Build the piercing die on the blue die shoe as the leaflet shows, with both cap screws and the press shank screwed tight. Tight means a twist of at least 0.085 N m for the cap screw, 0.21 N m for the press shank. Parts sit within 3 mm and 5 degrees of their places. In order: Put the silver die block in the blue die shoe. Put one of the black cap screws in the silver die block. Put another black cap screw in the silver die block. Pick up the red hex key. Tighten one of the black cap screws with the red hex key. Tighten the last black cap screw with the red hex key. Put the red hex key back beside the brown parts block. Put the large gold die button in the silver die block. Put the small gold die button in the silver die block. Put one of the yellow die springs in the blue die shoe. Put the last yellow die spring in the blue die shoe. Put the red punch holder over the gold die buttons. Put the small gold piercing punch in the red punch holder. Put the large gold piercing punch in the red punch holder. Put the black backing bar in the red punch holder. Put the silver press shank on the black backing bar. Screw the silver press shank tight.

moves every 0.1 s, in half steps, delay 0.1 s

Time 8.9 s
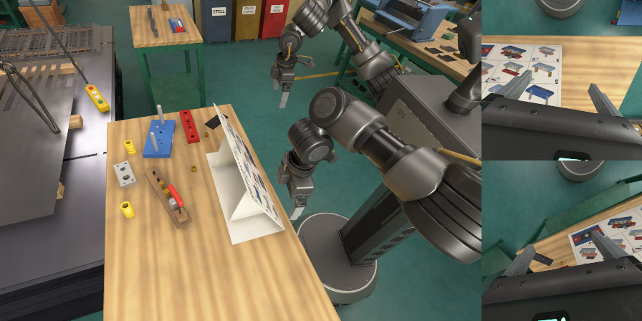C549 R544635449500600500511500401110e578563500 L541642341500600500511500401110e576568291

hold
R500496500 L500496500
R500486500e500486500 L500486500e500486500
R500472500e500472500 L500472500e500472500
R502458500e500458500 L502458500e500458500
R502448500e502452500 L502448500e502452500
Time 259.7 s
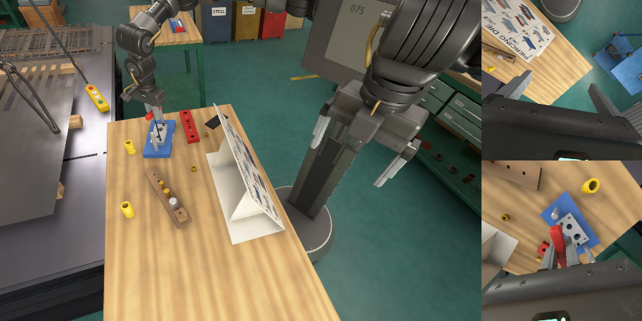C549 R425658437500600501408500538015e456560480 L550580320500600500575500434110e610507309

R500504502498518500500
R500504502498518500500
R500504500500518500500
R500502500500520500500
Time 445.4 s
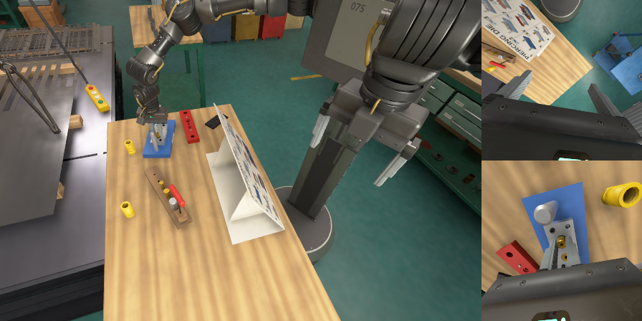C549 R421686443500600500400500493016e458577473 L550579320500600500575500434110e610506309

R500502500
hold
R500504500
hold
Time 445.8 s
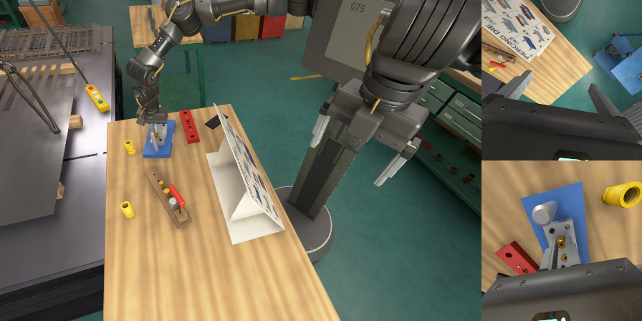C549 R421687443500600500400500493016e458577473 L550579320500600500575500434110e610506309

R500504500
hold
R500504502
R500504502
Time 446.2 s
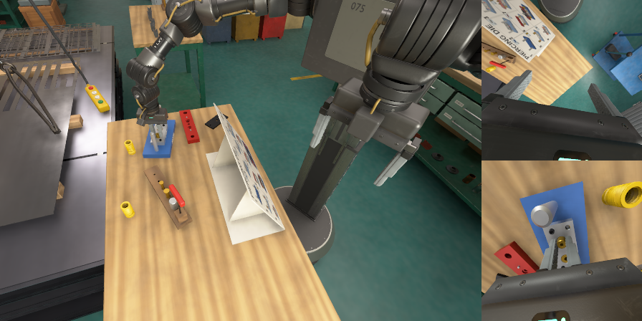C549 R421687443500600500400500493016e458578472 L550579320500600500575500434110e610506309

R500504502
hold
R500502500
hold
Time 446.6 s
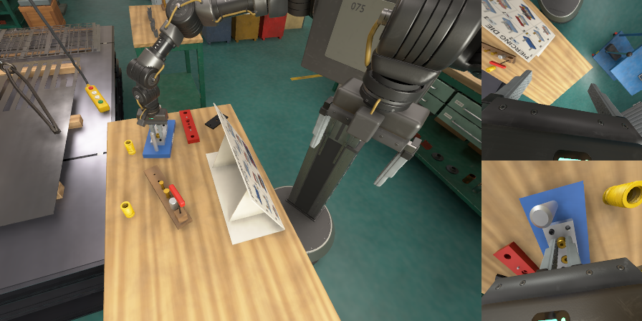C549 R421688443500600500400500493016e458578472 L550580320500600500575500434110e610506309

R498502500
R498502500
R500504500
hold
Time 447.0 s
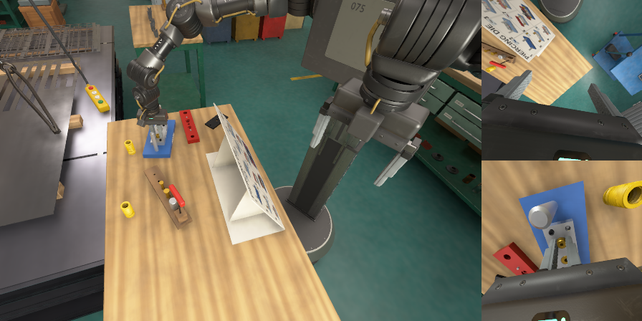C549 R421688443500600500400500493016e458578472 L550579320500600500575500434110e610506309

hold
hold
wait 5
R500500500500500500515
R500500500500500500510
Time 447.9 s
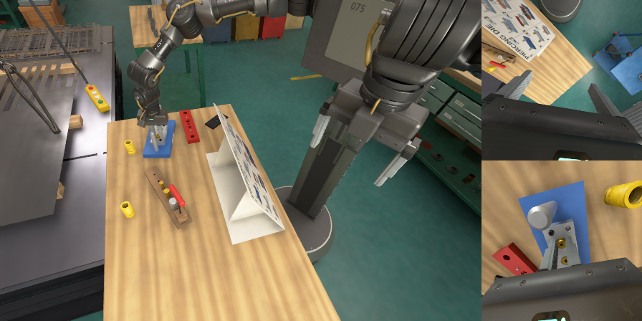C549 R421689443500600500400500493016e458579472 L550579320500600500575500434110e610506309

hold
hold
hold
hold
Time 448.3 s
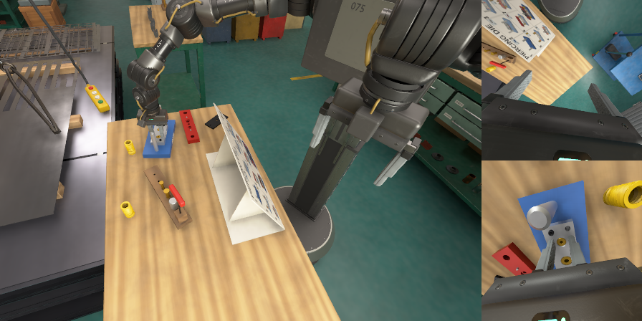C549 R421689443500600500400500493026e458579472 L550579320500600500575500434110e610506309

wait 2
R500498500
R500494500
R500490500500500500506
R500484502
R502480502500500500511
R500476502
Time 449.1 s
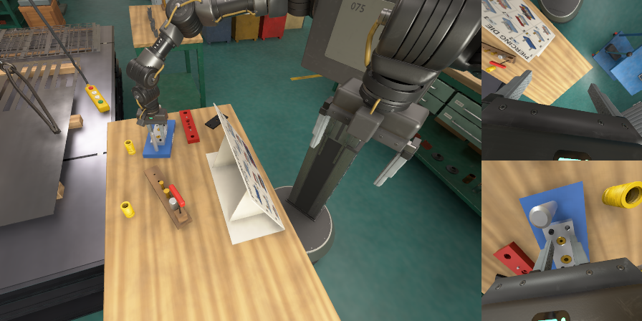C549 R421687443500600500400500493032e458578472 L550580320500600500575500434110e610506309

R500472500500500500506
R500470500
R500472500
R500482500
